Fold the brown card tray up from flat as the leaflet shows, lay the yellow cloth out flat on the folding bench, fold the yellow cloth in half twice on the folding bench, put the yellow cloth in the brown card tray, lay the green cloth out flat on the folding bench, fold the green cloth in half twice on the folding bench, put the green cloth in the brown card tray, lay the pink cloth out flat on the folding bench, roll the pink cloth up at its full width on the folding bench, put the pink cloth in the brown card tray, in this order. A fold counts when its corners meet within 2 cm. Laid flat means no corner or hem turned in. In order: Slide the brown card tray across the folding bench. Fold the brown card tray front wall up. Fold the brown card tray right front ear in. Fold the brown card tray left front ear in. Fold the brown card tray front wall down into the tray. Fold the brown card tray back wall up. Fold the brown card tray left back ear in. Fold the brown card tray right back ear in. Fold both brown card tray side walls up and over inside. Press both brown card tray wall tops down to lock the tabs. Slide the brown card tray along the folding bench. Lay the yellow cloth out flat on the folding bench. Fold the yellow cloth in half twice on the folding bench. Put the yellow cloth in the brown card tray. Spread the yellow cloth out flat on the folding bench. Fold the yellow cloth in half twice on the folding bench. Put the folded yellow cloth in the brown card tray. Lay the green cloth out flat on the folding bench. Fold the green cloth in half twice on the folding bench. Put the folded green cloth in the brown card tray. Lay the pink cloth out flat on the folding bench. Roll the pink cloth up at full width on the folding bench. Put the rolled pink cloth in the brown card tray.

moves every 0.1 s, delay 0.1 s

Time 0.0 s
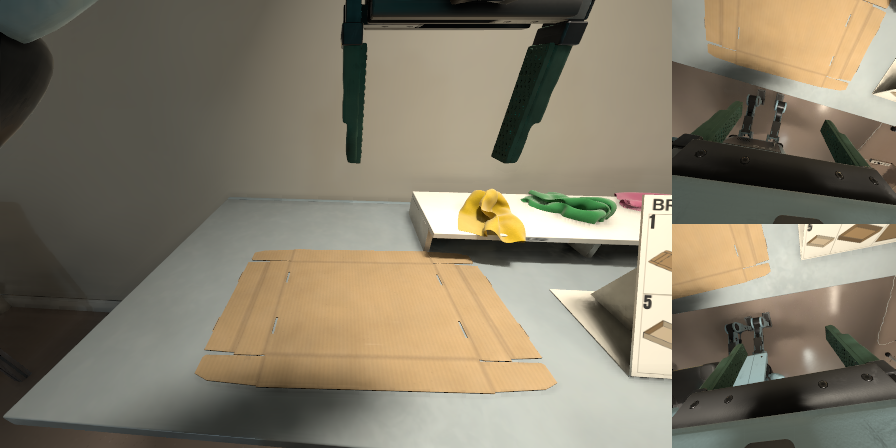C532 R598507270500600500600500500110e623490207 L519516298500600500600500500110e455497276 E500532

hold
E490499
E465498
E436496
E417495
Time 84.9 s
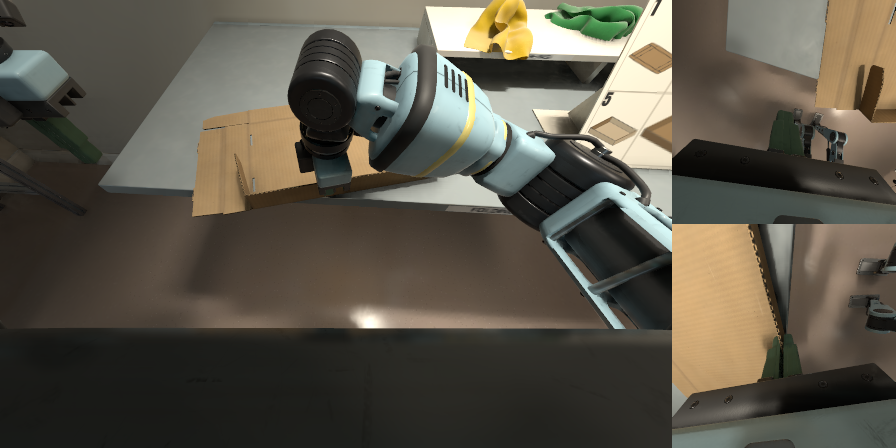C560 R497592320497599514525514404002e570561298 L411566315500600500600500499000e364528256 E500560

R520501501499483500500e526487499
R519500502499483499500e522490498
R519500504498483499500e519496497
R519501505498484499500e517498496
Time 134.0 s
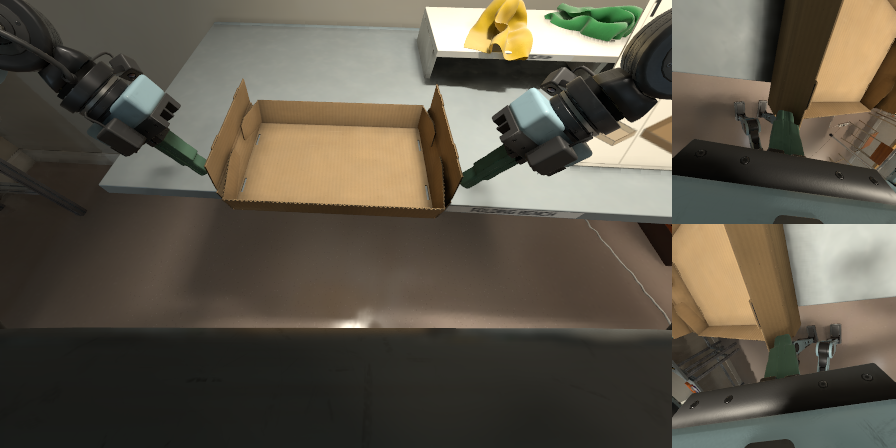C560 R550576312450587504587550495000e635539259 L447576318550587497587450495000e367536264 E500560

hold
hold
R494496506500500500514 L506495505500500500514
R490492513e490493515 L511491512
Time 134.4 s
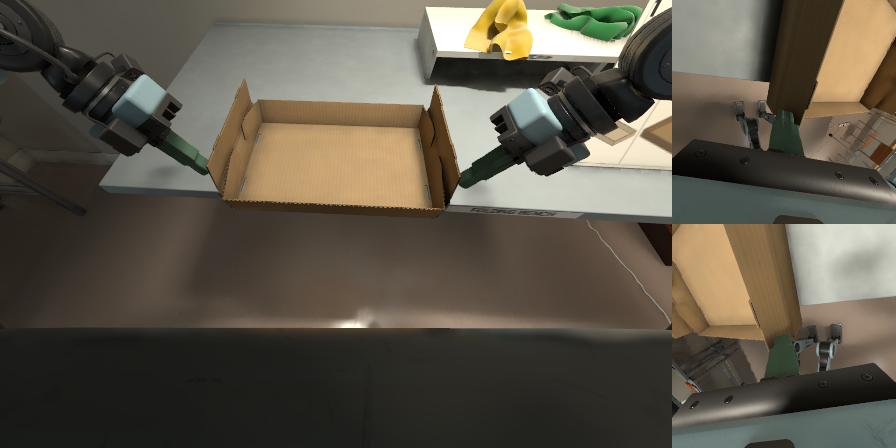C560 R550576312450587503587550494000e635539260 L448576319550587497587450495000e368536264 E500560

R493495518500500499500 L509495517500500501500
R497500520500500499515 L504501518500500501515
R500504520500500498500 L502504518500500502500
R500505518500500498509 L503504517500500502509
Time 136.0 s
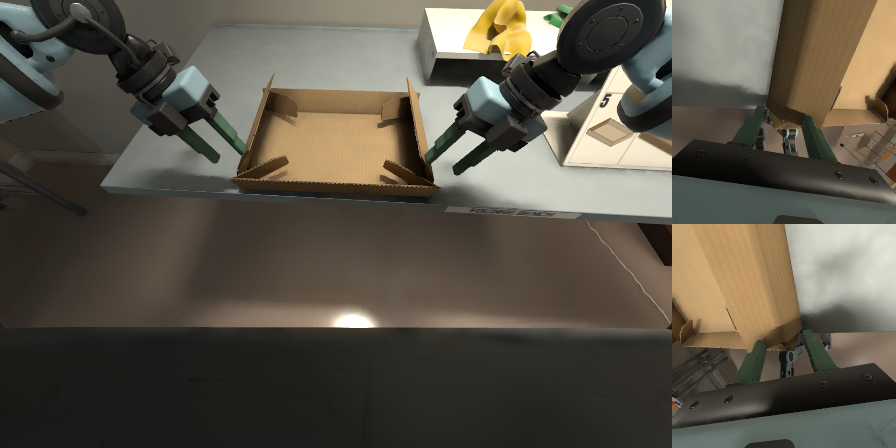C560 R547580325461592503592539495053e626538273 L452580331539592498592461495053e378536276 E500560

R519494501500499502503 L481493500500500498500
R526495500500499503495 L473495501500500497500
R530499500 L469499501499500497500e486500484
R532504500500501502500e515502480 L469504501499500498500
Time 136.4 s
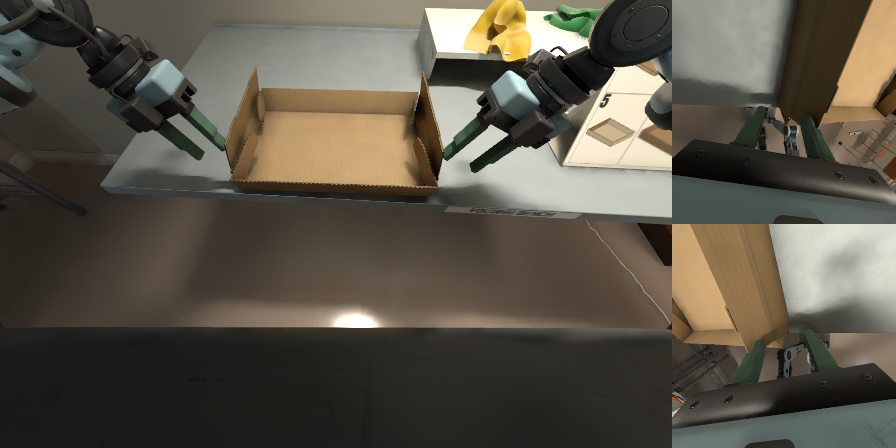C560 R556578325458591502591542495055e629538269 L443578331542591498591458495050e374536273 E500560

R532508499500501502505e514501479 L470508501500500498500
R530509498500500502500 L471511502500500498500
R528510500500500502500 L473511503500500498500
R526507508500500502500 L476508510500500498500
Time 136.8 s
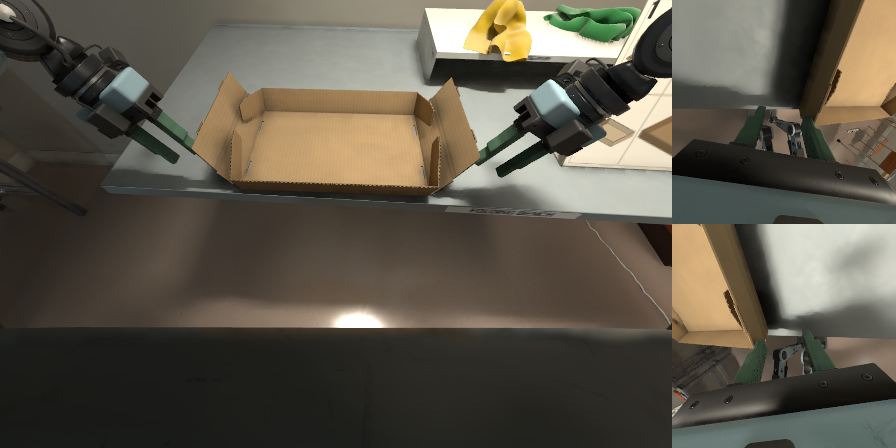C560 R569582325455589503589545495050e635539260 L430582332544590497589455495050e369537266 E500560

R523499516500500502500 L481500520500499498500
R515494521500500501500 L488495523
R507491522 L495491522
R504489522 L497488521500500500500
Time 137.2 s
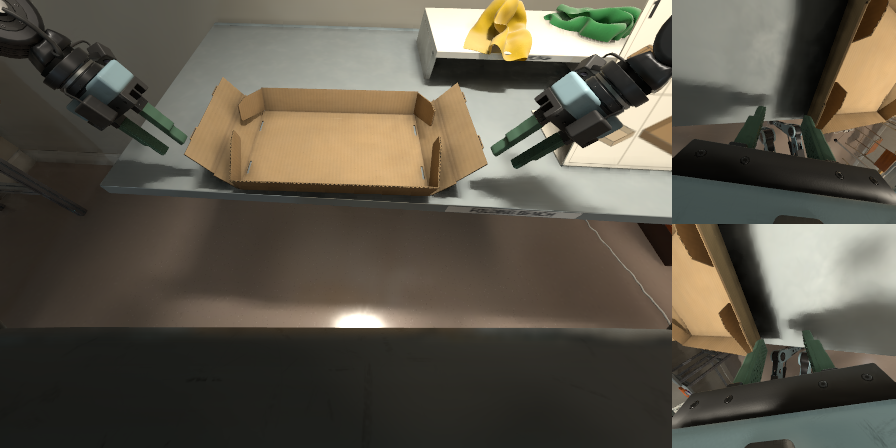C560 R577581332453588503588547495050e635540259 L423581340547588497588453496050e371538268 E500560

R503488523 L498488521
R498485525e486492520 L504486524
R493484525e483490522 L509485525e522491522
R494489516 L507490516
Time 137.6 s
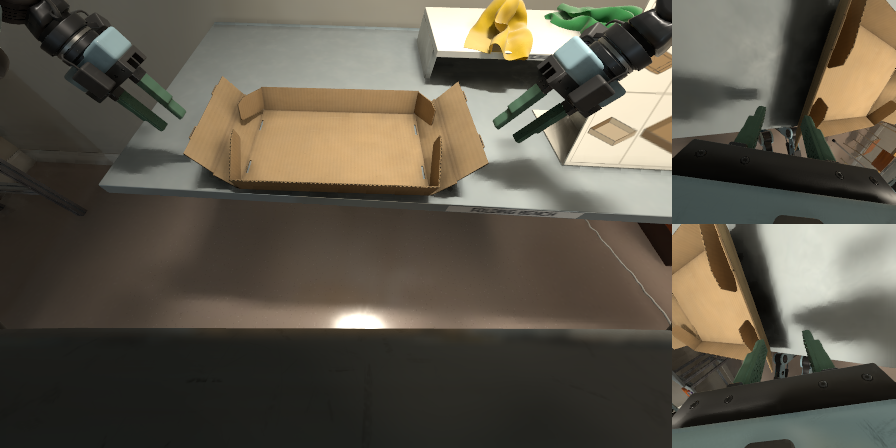C560 R577574342453588502588547495050e630537268 L424575350547588497588453496050e378536276 E500560

hold
L500501499
hold
hold
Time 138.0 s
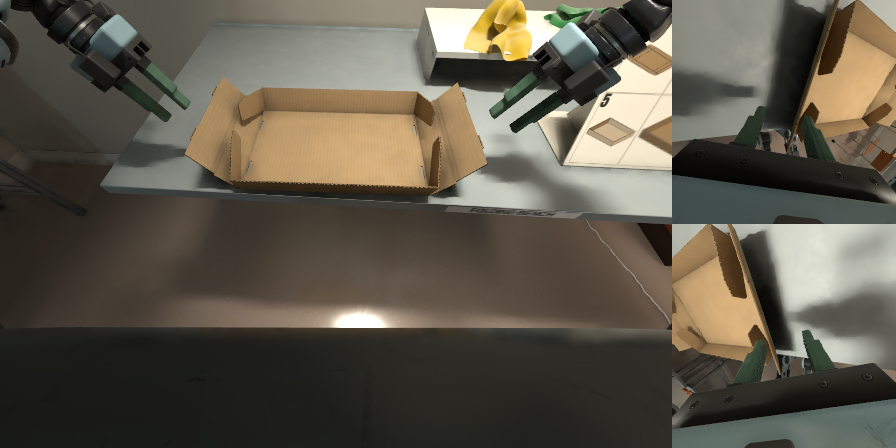C560 R576573345453588503588547495050e627537272 L425574353547588497588453495050e381534280 E500560

R498504501500500501500 L501504500500500499500
R495508501 L503508499
R494510501500499502500 L503510498500500499500
R494509501 L502509498500499498500
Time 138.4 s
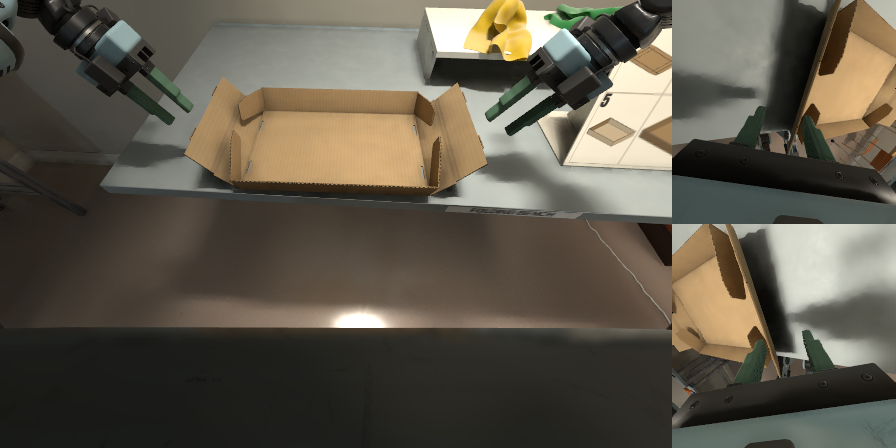C560 R575575345452588502588548495050e627538272 L426576352548588497588452495050e381535279 E500560

R495509500500500502500 L503508499
R495508500 L503508499500500499500
R497505501 L502505499500500499500
hold
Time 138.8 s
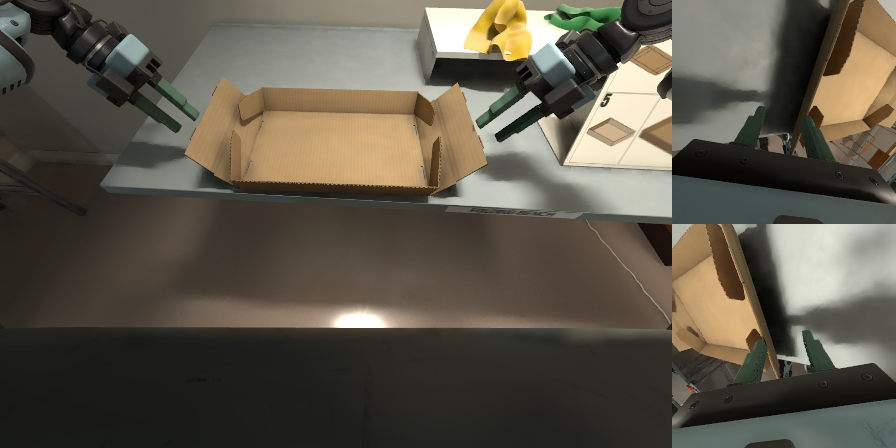C560 R573579345450587502587550496050e626540272 L427580352549587498587450496050e380538279 E500560

hold
hold
R501501500 L501501500
R502502500
R501503500 L501502500
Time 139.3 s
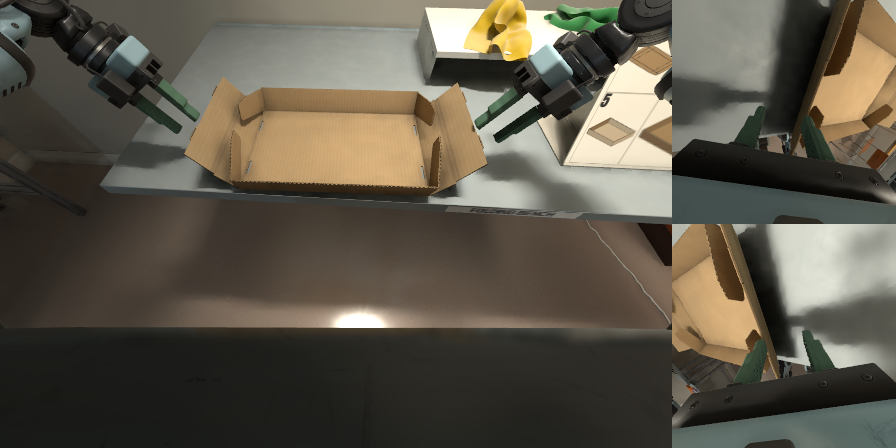C560 R573580345450587502587550496050e626540272 L427580352550587498587450496050e380538278 E500560

R500503500 L501502500
R499503500 L501502500
R498502500 L501502500
R499501500
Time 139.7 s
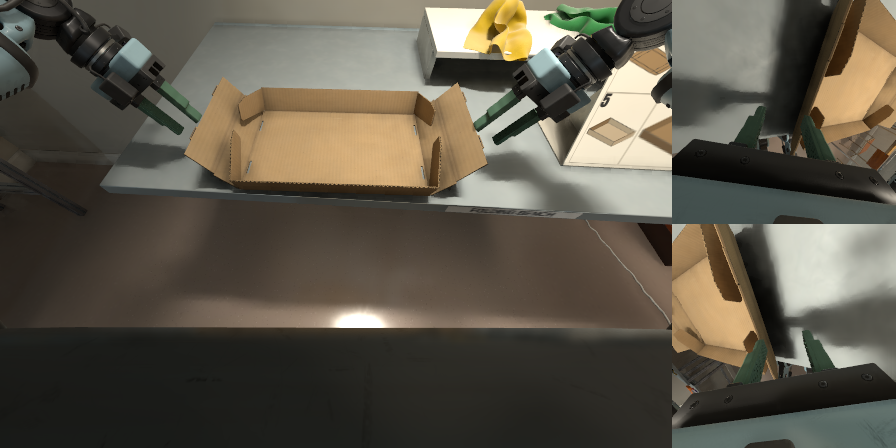C560 R573581345450587502587550496050e626541272 L427580352550587498587450496050e380538279 E500560

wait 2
R499501500 L501501500
R499502501
R498502501 L502502500
R497502500 L503502500
R493499500500500499500 L507499500500500501500
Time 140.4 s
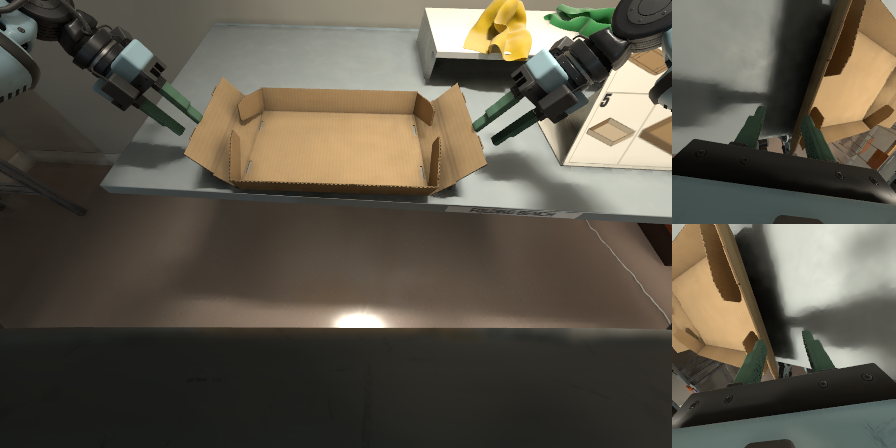C560 R573581346450587502586550496050e626541272 L428581352550587498586450496050e380539279 E500560

R489496500500500498500 L511497499500500502500
R486494501500499497500 L514496499500500503500
R485495501500499497500 L516497499500501503500
R483496501500500496500 L518498499500501504500
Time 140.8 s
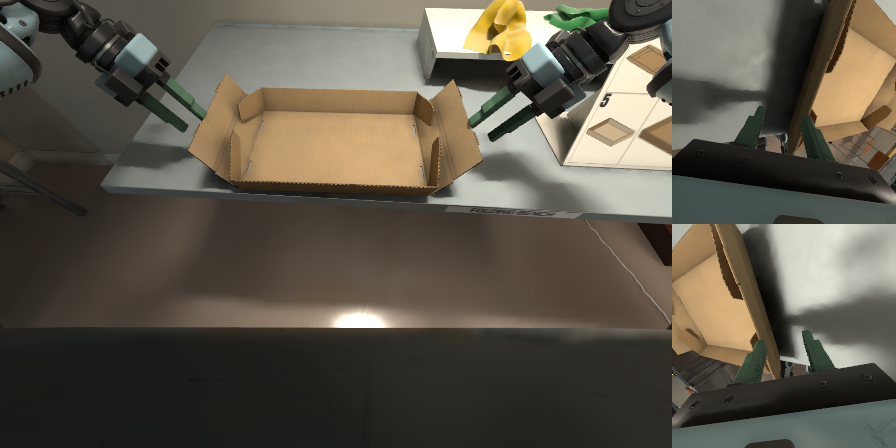C560 R569578346451587503587549496050e625540274 L431578352549587499587451497050e381537280 E500560

R482497502499500495500e491491509 L519498499499501505500
R488499501 L513501499e506494505
hold
R499503501 L501505499500500502500
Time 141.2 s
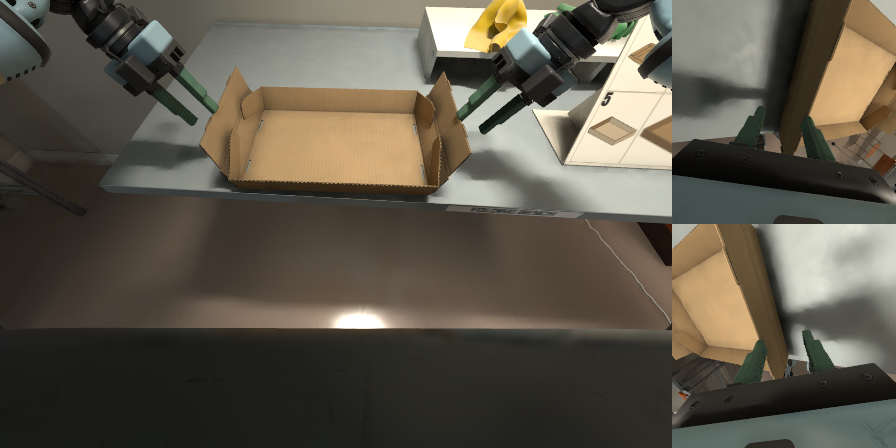C560 R563575346455589502589545496051e622536277 L438574351545589498589455496051e384534282 E500560

hold
hold
R490502501500500497500 L510503499500501503500
R481501501500500495500 L519502499500501505500
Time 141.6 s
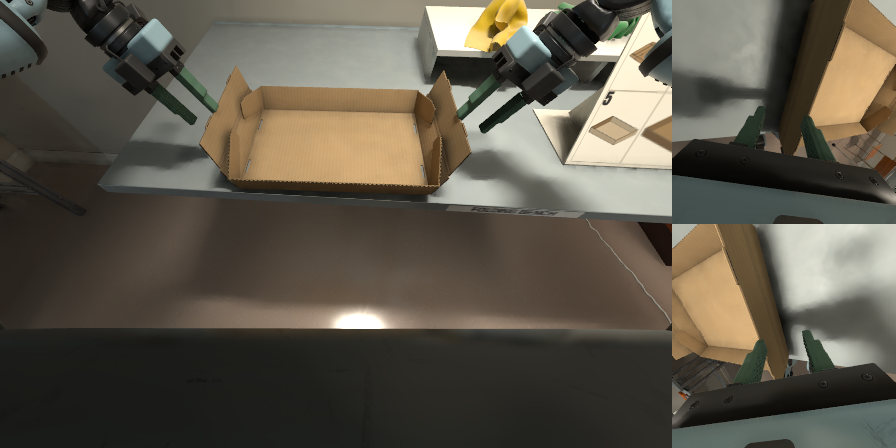C560 R563574346455589502589545496051e622536277 L438574351544590499589456496051e383533281 E500560

R482503501 L519503499499501505500
R486506501500500496500 L513505499499500504500
R488506501499500496500 L511507499500500503500
R489507501499500496500 L510507500500501503500
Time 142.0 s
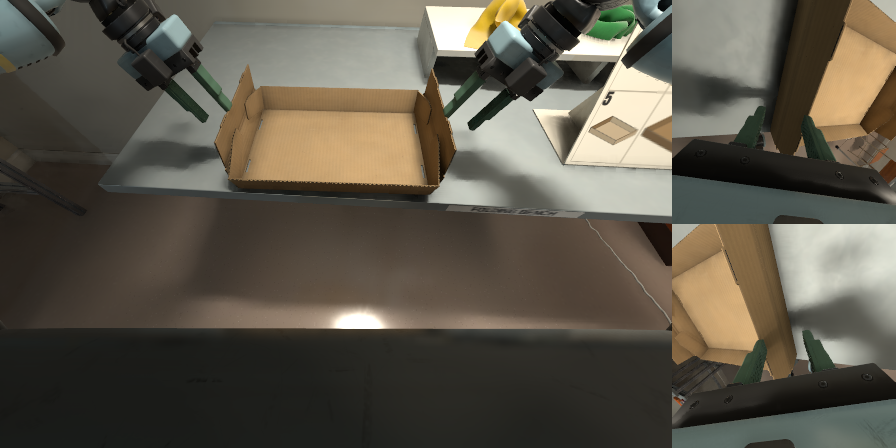C560 R556573346459591503591541496051e618535280 L445573351540591499591460496051e387532284 E500560

R490508501 L510508500499501504500
R490509501500499497500 L510509500
R491510500 L509510500500500503500
R492510500499500497500 L508510500500500503500
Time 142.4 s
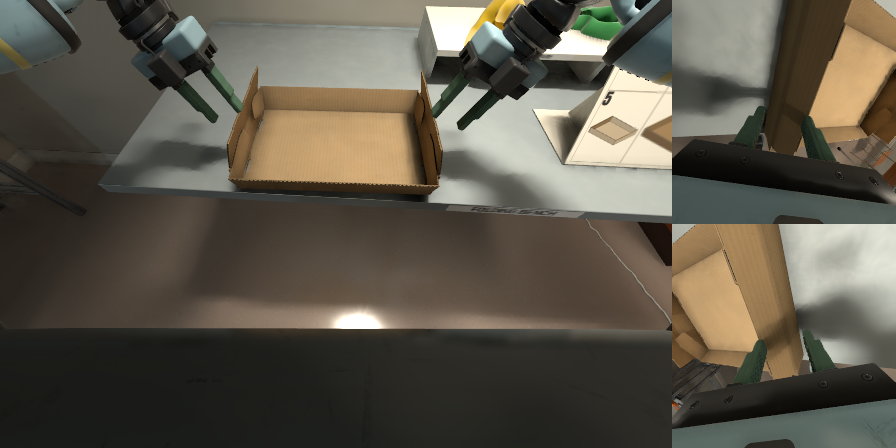C560 R551574347461592502592539496051e615534283 L450574351538592498592462496051e389531286 E500560

R495509500 L505509500
hold
hold
R500508500 L500508500
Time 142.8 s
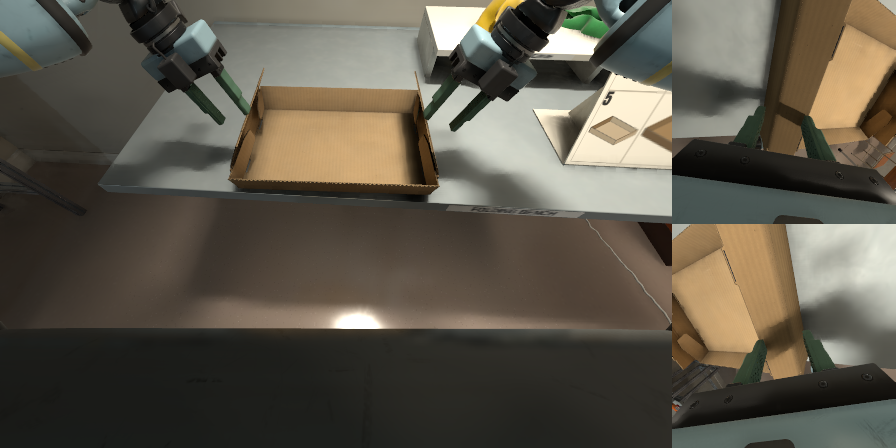C560 R548574347462592502592538496051e614534284 L452574351537593499593463496051e390531287 E500560

R498510500 L501510500
R496513500 L503513500
R496515501e496500503 L504515500
R495516501 L505516500
